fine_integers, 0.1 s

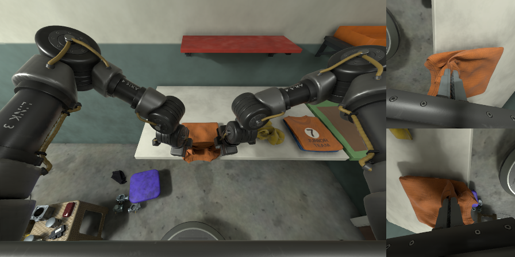R 481 -114 873, 37 17 -91, -90 -15 -40, 3. L 478 32 868, 38 -16 -91, 90 -16 40, 4. Base. Head 0 49. Camera 128 -1 1391, 66 0 -75, 0 -100 0
48107,-11416,87260,-21188,17550,-2617,295,47798,3235,86832,21218,17507,2676,390,0,0,0,-17,8503

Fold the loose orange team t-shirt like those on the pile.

47399,-11296,85165,-21411,17439,-2838,306,47135,3165,84822,21478,17407,2836,356,-7,0,2,-19,8502
